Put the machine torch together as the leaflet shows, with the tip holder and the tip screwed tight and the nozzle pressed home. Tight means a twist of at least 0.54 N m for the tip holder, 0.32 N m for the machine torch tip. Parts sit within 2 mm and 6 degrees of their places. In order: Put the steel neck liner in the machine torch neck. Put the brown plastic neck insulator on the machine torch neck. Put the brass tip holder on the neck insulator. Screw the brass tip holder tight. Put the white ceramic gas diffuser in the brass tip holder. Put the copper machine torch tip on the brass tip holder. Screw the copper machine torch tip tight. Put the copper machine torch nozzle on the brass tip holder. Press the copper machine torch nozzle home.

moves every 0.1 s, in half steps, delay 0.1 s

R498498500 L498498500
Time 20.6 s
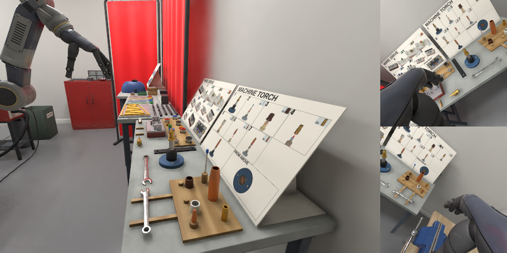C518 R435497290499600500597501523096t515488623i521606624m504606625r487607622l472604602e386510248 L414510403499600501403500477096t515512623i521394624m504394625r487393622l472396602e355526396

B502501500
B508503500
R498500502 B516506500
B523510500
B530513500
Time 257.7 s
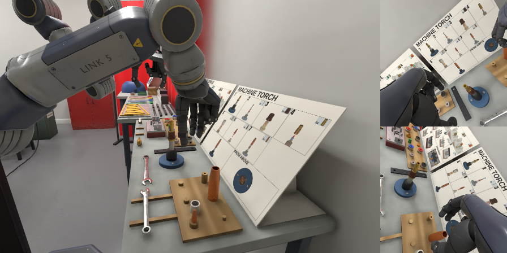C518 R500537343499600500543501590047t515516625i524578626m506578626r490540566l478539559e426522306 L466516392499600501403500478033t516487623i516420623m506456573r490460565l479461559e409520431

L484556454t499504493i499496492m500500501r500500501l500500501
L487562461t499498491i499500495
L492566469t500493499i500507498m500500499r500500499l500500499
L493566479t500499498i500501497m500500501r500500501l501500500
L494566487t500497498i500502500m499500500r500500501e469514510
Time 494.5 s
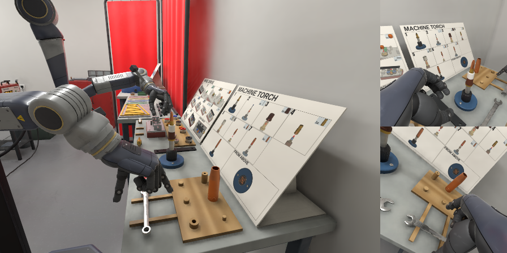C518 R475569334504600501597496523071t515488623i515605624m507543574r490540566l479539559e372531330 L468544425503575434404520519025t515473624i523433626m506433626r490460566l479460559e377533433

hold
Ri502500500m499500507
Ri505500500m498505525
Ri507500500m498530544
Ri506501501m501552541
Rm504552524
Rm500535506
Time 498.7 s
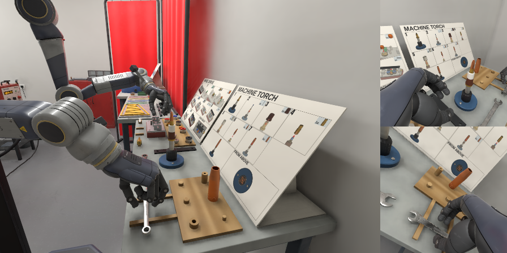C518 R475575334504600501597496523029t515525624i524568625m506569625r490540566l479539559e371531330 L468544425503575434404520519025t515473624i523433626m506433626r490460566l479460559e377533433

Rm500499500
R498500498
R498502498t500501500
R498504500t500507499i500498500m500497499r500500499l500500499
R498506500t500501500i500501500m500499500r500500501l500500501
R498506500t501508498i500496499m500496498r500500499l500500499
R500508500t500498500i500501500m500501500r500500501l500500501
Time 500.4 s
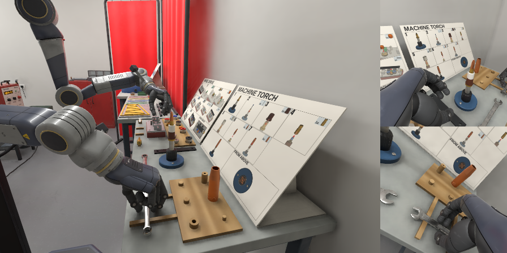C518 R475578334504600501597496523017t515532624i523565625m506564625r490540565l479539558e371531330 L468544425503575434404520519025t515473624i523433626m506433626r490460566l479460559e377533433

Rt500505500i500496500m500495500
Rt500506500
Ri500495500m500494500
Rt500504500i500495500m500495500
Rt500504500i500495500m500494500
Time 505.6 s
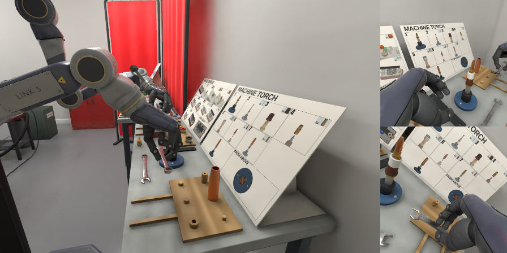C518 R484551350504600501594496535008t515535624i524558625m506557626r490543556l478542551e390534323 L468544425503575434404520519025t515473624i523433626m506433626r490460566l479460559e377533433

R523470542502492500500
R521470542500492500500e559492485
R521470540500494500500
R518476536500496500500
R516480536
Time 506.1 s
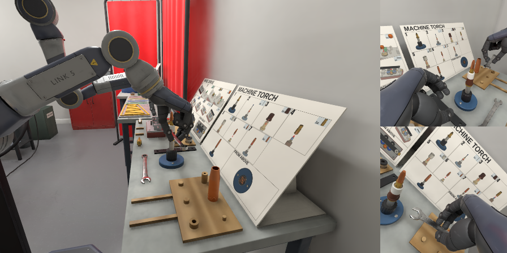C518 R490544361503600501591496541008t515535624i524558625m506557626r490543556l478542551e405532320 L468544425503575434404520519025t515473624i523433626m506433626r490460566l479460559e377533433

R512486533
R506490532
R501494528
R499496522
R498498514
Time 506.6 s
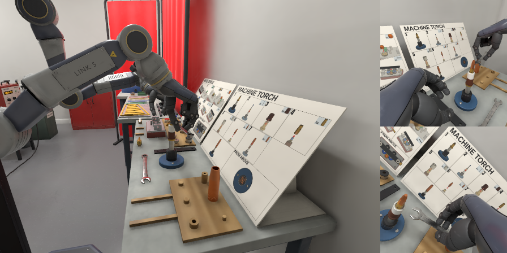C518 R494540371503600501591497542008t515535624i524558625m506557626r490543556l478542551e414530320 L468544425503575434404520519025t515473624i523433626m506433626r490460566l479460559e377533433

R497498508
R498498504
hold
hold
hold
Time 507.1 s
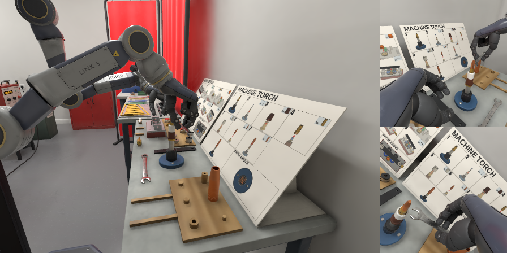C518 R494540373503600502591496542008t515535624i524558625m506557626r490543556l478542551e415530321 L468544425503575434404520519025t515473624i523433626m506433626r490460566l479460559e377533433

R498500502
R497500504
R497498506
R497498508
R499498508
R499498506
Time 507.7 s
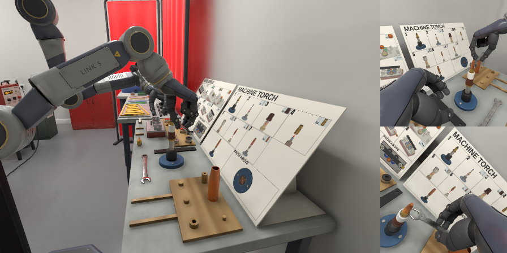C518 R494540375503600502591496542008t515535624i524558625m506557626r490543556l478542551e415530321 L468544425503575434404520519025t515473624i523433626m506433626r490460566l479460559e377533433

hold
hold
Rt501510496i499495498m500495498
hold
hold
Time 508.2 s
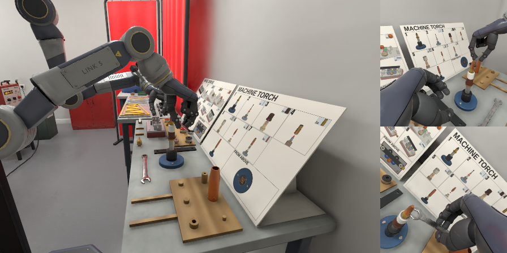C518 R494540376503600502591496542007t515535624i524558625m506557626r490543556l478542551e416529322 L468544425503575434404520519025t515473624i523433626m506433626r490460566l479460559e377533433

hold
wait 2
R496500500
hold
R496498500
hold
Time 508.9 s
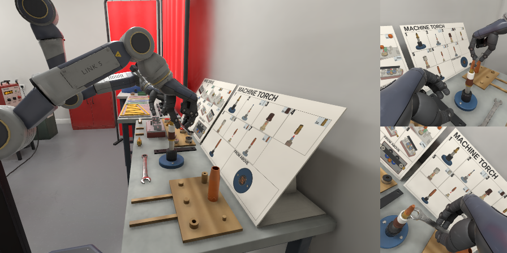C518 R494540376503600502591496542007t515535624i524557625m506557626r490543556l478542551e415529322 L468544425503575434404520519025t515473624i523433626m506433626r490460566l479460559e377533433

R496498500
R496498502
R496498502
hold
R496496500
R496496502
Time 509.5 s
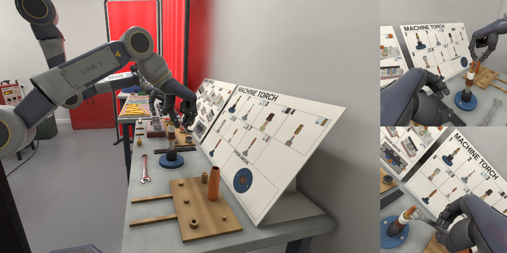C518 R494540376503600502591496542007t515535624i524557625m506557626r490543556l478542551e415529322 L468544425503575434404520519025t515473624i523433626m506433626r490460566l479460559e377533433

hold
R496500500t502510498
R496500500
hold
R498498502
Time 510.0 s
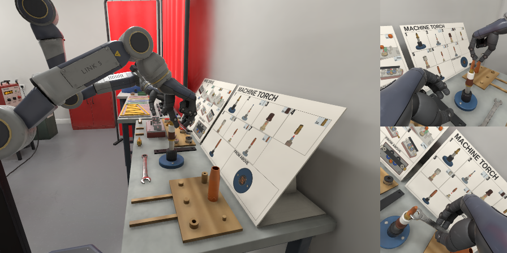C518 R493540377503600502591496542007t515535624i524557625m506557626r490543556l478542551e415530322 L468544425503575434404520519025t515473624i523433626m506433626r490460566l479460559e377533433

R496498502
hold
R496498502
R498498500
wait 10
R498498500
Rt502511496i499496499
R500498500
hold
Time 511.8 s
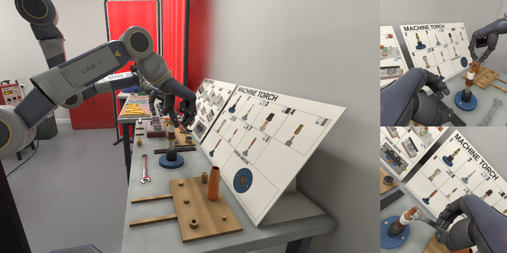C518 R493540377503600502591496542007t515535624i523558625m506557626r490543556l478542551e415529322 L468544425503575434404520519025t515473624i523433626m506433626r490460566l479460559e377533433

hold
hold
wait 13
R498500498500502500500
R496500498500504500500
R496498498500506500500
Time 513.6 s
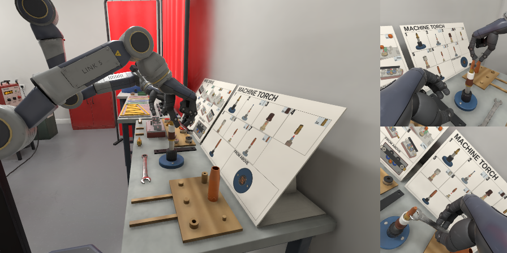C518 R493540377503600502591496542007t515535624i523558625m506558626r490543556l478542551e416529322 L468544425503575434404520519025t515473624i523433626m506433626r490460566l479460559e377533433

R496498498500506500500
R496498498
hold
hold
hold
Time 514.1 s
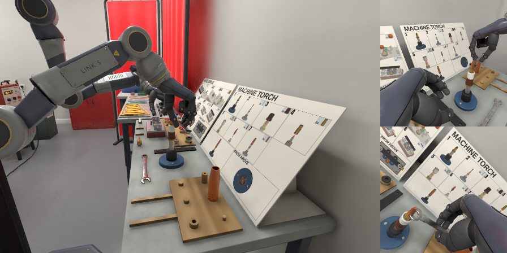C518 R493540377503600502592496539007t515535624i523558625m506558626r490543556l478542551e415530322 L468544425503575434404520519025t515473624i523433626m506433626r490460566l479460559e377533433

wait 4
R498498500
R496498500
hold
R496500502
hold
R496498502
hold
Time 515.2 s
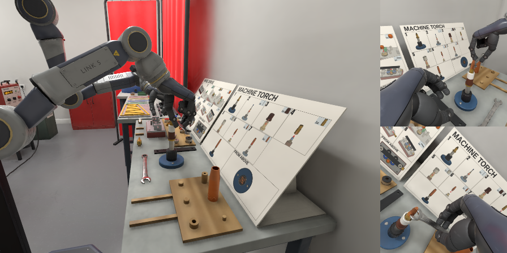C518 R493540377503600501592497539007t515535624i523558625m506558626r490543556l478542551e415530322 L468544425503575434404520519025t515473624i523433626m506433626r490460566l479460559e377533433

R496498502
hold
R496500500
R496500500
R496498500
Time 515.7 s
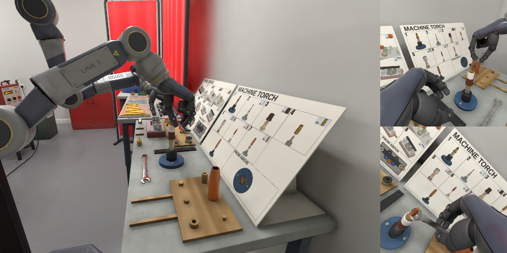C518 R492540378503600501592497539007t515535624i523558625m506558626r490543556l478542551e415530322 L468544425503575434404520519025t515473624i523433626m506433626r490460566l479460559e377533433

R496498502
hold
R496498502
hold
Rt502510497m500494497
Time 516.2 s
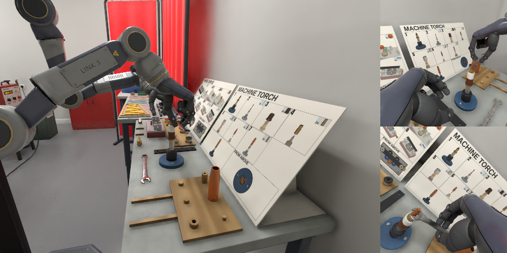C518 R492540378503600502592497539007t515535624i523558625m506558626r490543556l478542551e415530322 L468544425503575434404520519025t515473624i523433626m506433626r490460566l479460559e377533433

R496500502
hold
hold
R498498500
hold
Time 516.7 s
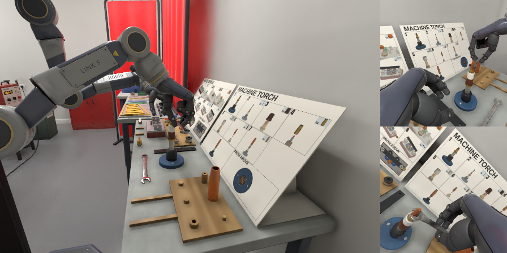C518 R492540378503600501592496539007t515535624i523558625m507557626r490543556l478542551e415530323 L468544425503575434404520519025t515473624i523433626m506433626r490460566l479460559e377533433

hold
hold
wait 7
R496498498500504500500
R494498497500508500500
R492498497500510500500
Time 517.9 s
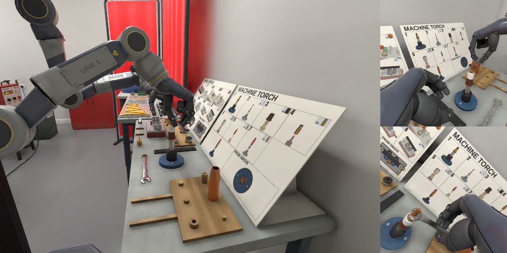C518 R492540378503600501593497537007t515535624i523558625m507557626r490543556l478542551e415530323 L468544425503575434404520519025t515473624i523433626m506433626r490460566l479460559e377533433

R494500497500510498500
R494500499500508498500
R494498497500508500500
R494498497500510500500
R494500499500510500500
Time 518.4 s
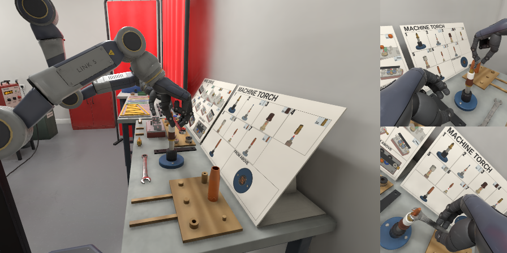C518 R490540377504600501595496530007t515535624i523558625m507557625r490543556l478542551e413530323 L468544425503575434404520519025t515473624i523433626m506433626r490460566l479460559e377533433

hold
R496498498
hold
hold
hold
hold
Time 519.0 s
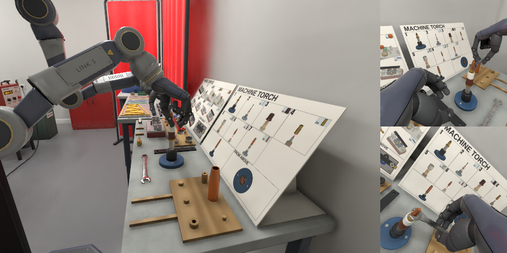C518 R490540377504600501597496526007t515535624i523558625m507558626r490543556l478542551e413530323 L468544425503575434404520519025t515473624i523433626m506433626r490460566l479460559e377533433

hold
R496498498500504500500
R494498499500508500500
R494498499500510500500
R492498497500510500500
R492498497500508500500
R492500497500508500500
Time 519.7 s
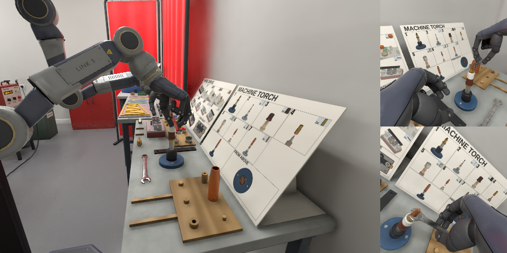C518 R489540377504600501598496519007t515535624i523558625m507558626r490543556l478542551e413530324 L468544425503575434404520519025t515473624i523433626m506433626r490460566l479460559e377533433

hold
R496498498500502500500
hold
hold
hold
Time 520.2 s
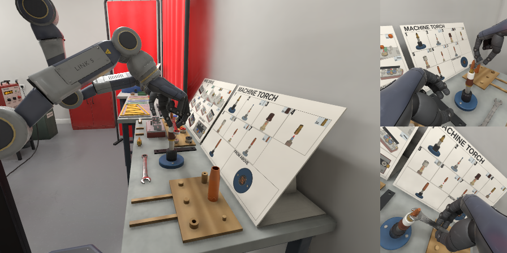C518 R488540377504600501599496515007t515536624i523558625m507558626r490543556l478542551e412531324 L468544425503575434404520519025t515473624i523433626m506433626r490460566l479460559e377533433

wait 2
R494498499500506500500
R490498499500510500500
R490498499500512500500
R490500499500510500500t503509497m499492496
R492500499500506500500
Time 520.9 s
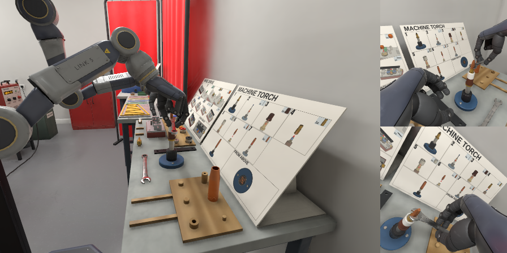C518 R488540377504600501600496508007t515536624i523558625m507559626r490543556l478542551e412531325 L468544425503575434404520519025t515473624i523433626m506433626r490460566l479460559e377533433

hold
hold
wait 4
R494498499500502500500
R494498499500504500500
R492500499500506500500
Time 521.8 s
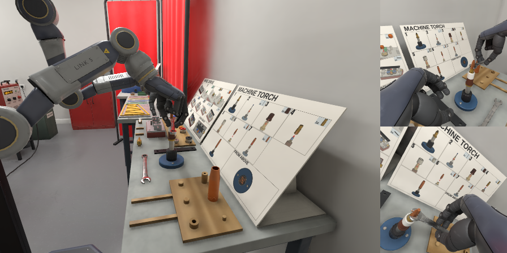C518 R487540376504600500600496505007t516536624i523558625m507559626r490543556l478542551e412531325 L468544425503575434404520519025t515473624i523433626m506433626r490460566l479460559e377533433

R492500499500506500500
Rt502508498
hold
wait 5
R494498499500502500500
hold
